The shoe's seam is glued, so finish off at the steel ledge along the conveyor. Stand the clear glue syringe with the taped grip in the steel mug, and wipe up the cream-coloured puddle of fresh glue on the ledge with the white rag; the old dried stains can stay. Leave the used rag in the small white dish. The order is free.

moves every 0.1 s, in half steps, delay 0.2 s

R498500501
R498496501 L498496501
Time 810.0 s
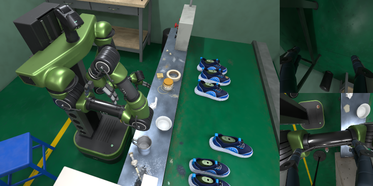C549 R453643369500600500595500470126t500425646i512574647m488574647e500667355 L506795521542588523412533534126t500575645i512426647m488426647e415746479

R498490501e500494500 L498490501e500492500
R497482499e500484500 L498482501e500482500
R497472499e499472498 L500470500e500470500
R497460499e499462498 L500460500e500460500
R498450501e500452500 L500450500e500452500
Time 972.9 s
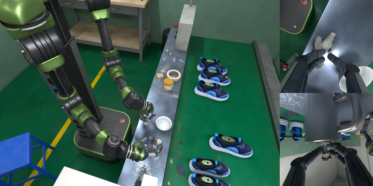C549 R518701336579539547448500586011t500483646i512509647m488513647e405675386 L511726388512599502598488514004t500511645i512490647m488490647e452672464

Rt500498500
hold
Rt500501500m500500499
Rt500496500i500506500m500505499
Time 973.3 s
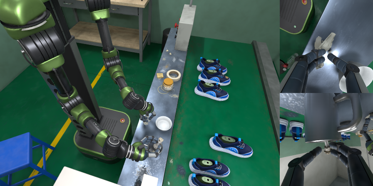C549 R518701336579539547448500586022t500479645i512518646m488519647e405675386 L511726388512599502598488514004t500511645i512490647m488490647e452672464

R499496503t500494500i500506500m500506499
Rt500495500m500505500
Rt500490500i500511500m500511500
R498496501t500490500i500510500m500510500
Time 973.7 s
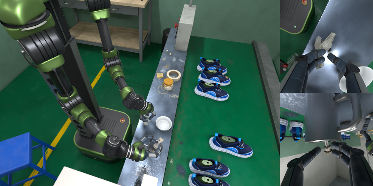C549 R518701336579539547448500586031t500475645i512523647m488523646e405675386 L511726388512599502598488514004t500511645i512490647m488490647e452672464

Ri500508500
hold
hold
hold
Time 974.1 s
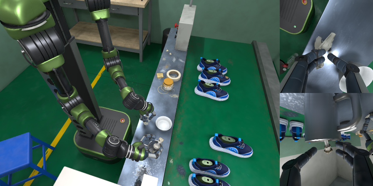C549 R518700336579539547448500586051t500465645i512533647m488533646e405675386 L511726388512599502598488514004t500511645i512490647m488490647e452672464

hold
R497496502t500499500i500501500m500501500
R493494500t500497500i500503500m500503500
R488488496
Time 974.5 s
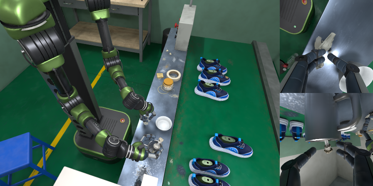C549 R518700336579539547448500586052t500465645i512534647m488534646e405675386 L511726388512599502598488514004t500511645i512490647m488490647e452672464

R480482492t500496500i500504500m500504500
R471474486497500502500 Li500500501
R462468482496498505500t500496500i500504500m500504500
R452464479494494509500
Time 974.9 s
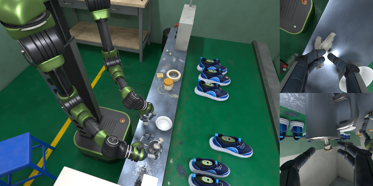C549 R517699335579539547448500586059t500461645i512537647m488537646e405675387 L511726388512599502598488514004t500511645i512490647m488490647e452672464

R448462480493492512500t500496500i500504500m500504500
R443462476490490514500 Li500499500
R440460475490488517500t500497500i500504500m500504500
R434460474488488518500
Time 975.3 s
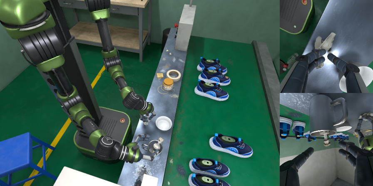C549 R509693331576544548446500584066t500457645i512541647m488541646e405675388 L511726388512599502598488514004t500511645i512490647m488490647e452672464

R432458474490488517500t500497500i500504500m500504500
R433462475490490514500t500497500
R439466478493492512500t500496500i500504500m500503500
R453474484m500503500
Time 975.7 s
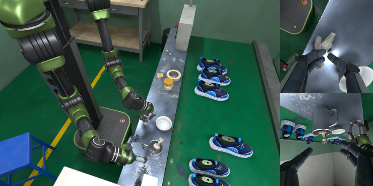C549 R498687326568554550441500581074t500454645i512545647m488545646e407675386 L511726388512599502598488514004t500511645i512490647m488490647e452672464

R466482489
R479488495498498501500
hold
hold
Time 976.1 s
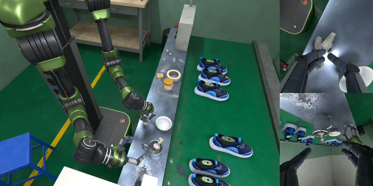C549 R492684324565557550439500579079t500451645i512548647m488548646e408675385 L511726388512599502598488514004t500511645i512490647m488490647e452672464

hold
Li500499500
hold
hold
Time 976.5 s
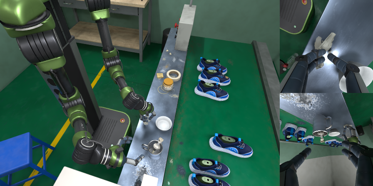C549 R491684324565557550439500579079t500451645i512548647m488548646e408675385 L511726388512599502598488514004t500511645i512490647m488490647e452672464

L496500505500502500500
L495500511500504500500m500501500
L493500514500506500500
L491502516500508500500
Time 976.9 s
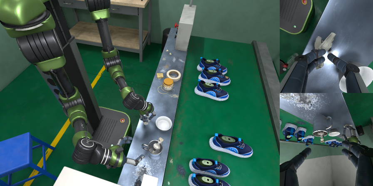C549 R491684323565557550439500579079t500451645i512548647m488548646e408675385 L510726389512599502598488513004t500511645i512490646m488490646e452672465

L491502516500508500500
L491502516500508500500m500499500
L492500517500508500500i500499501
L493502519500508500500
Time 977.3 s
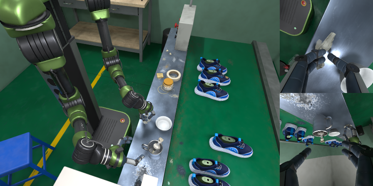C549 R491684324565557550439500579079t500451645i512548647m488548646e408675385 L509726391512599502599488510003t500511645i512490646m488491646e451673468

L495502518500508500500
L495502518m500499501
L496502519500506500500i500498501
L496502519500508500500m500498501
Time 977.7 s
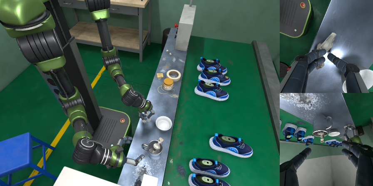C549 R491684324565557550439500579079t500451645i512548647m488548646e408675385 L509726393512599501599488505003t500511645i512491646m488491646e450673471

L498502518500508500500i500497501
L499502520500508500500
L499502520500508500500i500497502
L499502520500508500500i500497502
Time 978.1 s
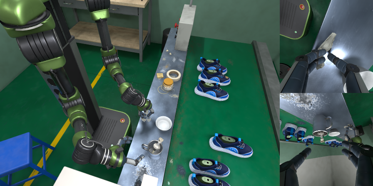C549 R491684324565557550439500579079t500451645i512548647m488548646e408675385 L508726395512599501599488502003t500511645i512491646m488491646e448674474

L501502519500508500500m500498501
L501502519500508500500i500497501
L503502519500506500500i500496501
L503502519500506500500
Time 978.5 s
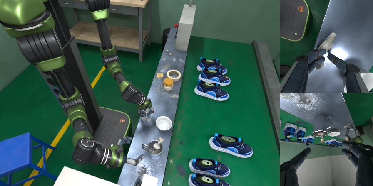C549 R491684324565557550439500579079t500451645i512548647m488548646e408675385 L508726398512599500599488497004t500511645i512491647m488490647e447674477

L505502518500506500500
L505502518500508500500
L505500518500508500500
L505502518500508500500
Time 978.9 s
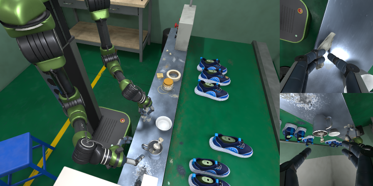C549 R491684324565557550439500579079t500451645i512548647m488548646e408675385 L509726400512599499599488494004t500511645i512489647m488490647e446675479

L507500517499508498500
L507500517499508498500i500499501
L507502517500508500500
L507502517500508500500
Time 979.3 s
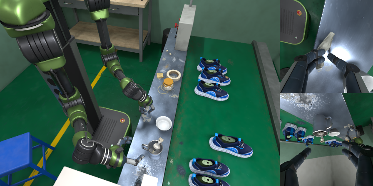C549 R491684324565557550439500579079t500451645i512548647m488548646e408675385 L510726402512599499599488490005t500511645i512489647m488489647e445675482

L508500516500506500500
L508500516500506500500i500499501m500500499
L508500516500506500500
L508500516500508500500
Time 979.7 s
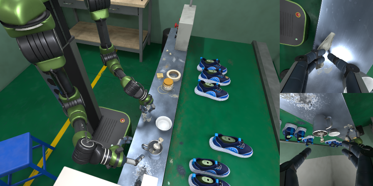C549 R491684324565557550439500579079t500451645i512548647m488548646e408675385 L511726404512599498598488486005t500511645i512489647m488489647e445675483

L508502516500508500500m500501500
L508500516499508498500i500499500
L508500516499508498500
L508500516500508500500i500499500
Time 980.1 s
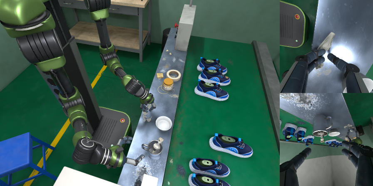C549 R491684324565557550439500579079t500451645i512548647m488548646e408675385 L513726407512599498598488482004t500511645i512490647m488490646e444675485

L507500514500508500500
L508500516500508500500i500500501
L507500514
L507500514500508500500
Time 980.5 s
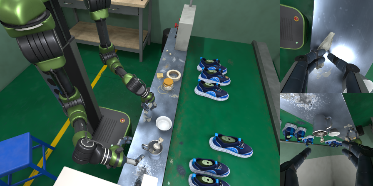C549 R491684324565557550439500579079t500451645i512548647m488548646e408675385 L514726409512599498597488478004t500511645i512490647m488490646e443675486

L507500514
L510500515500508500500i500499500
L510500515499508498500
L508500516499508498500
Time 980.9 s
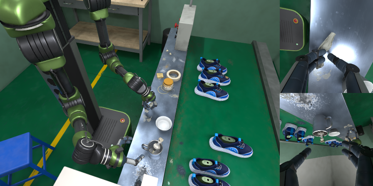C549 R491684324565557550439500579079t500451645i512548647m488548646e408675385 L515726411512599497596488474003t500511645i512491647m488490646e442675488

L507500514i500498500
L507500514
L507500514
L508500516
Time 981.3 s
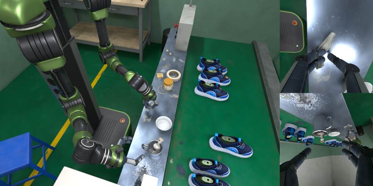C549 R491684324565557550439500579079t500451645i512548647m488548646e408675385 L517726413512599496595487471004t500511645i512490646m488490646e441675489

L508500516i500499501
L509502513
L507502510
hold
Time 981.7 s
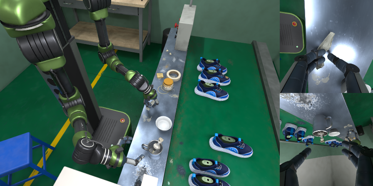C549 R491684324565557550439500579079t500451645i512548647m488548646e408675385 L518726415512599496595487471004t500511645i512490646m488490646e440675489

hold
hold
L498500501i500499501
L498500497500494500500
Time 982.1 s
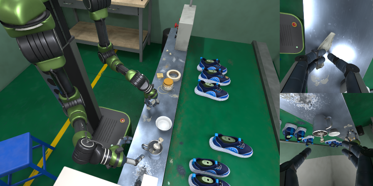C549 R491684324565557550439500579079t500451645i512548647m488548646e408675385 L519726416512599496595487471004t500511645i512490646m488490646e440675489

L496500493500488500500
L495500489500482500500
L493500486500480500500
L494500485500480500500
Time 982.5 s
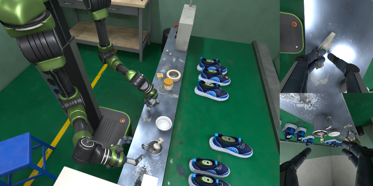C549 R491684324565557550439500579079t500451645i512548647m488548646e408675385 L518726415512599497596488475003t500511645i512491647m488490646e441675489

L494500485500480500500
L494500485500480500500i500497501
L493500486500478500500
L493500486500478500500
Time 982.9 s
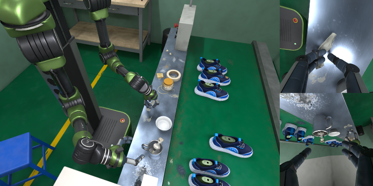C549 R491684324565557550439500579079t500451645i512548647m488548646e408675385 L518726413512599498598488484003t500511645i512491647m488490646e443675486

L494500485500478500500
L494500485498480501500i500497501
L494500485500480500500
L494500485500480500500
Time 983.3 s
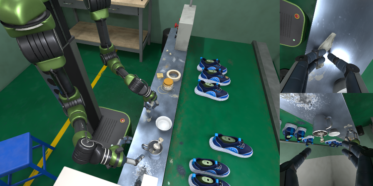C549 R491684324565557550439500579079t500451645i512548647m488548646e408675385 L517726410512599500599488497003t500511645i512490647m488490646e445675483

L495502486500478500500i500497501
L495500486499478498500
L493500486500478500500
L493500486500480500500
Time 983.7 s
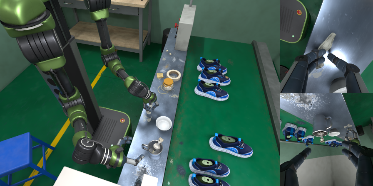C549 R491684324565557550439500579079t500451645i512548647m488548646e408675385 L516726408512599501599488508003t500511645i512491646m488490646e447675479

L493502486500480500500
L495500486500480500500
L495500486500480500500i500496501
L494500487498478501500
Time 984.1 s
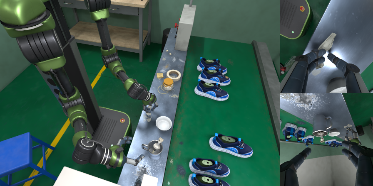C549 R491684324565557550439500579079t500451645i512548647m488548646e408675385 L516726405512599503598488518003t500511645i512491646m488491646e449674475

L493500486498478501500
L493502486500478500500i500497502
L493502486500480500500i500497502
L494500485500480500500
